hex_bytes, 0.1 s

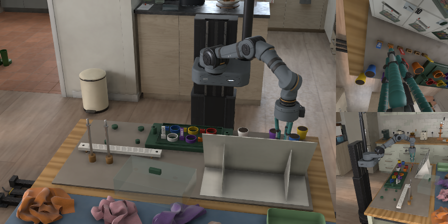R 474 1036 1578, 1 100 0, -64 1 -76, 24. Base. Camera 1141, -1 48 88, 100 2 0

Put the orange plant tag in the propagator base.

80481184D800800800D00800800800
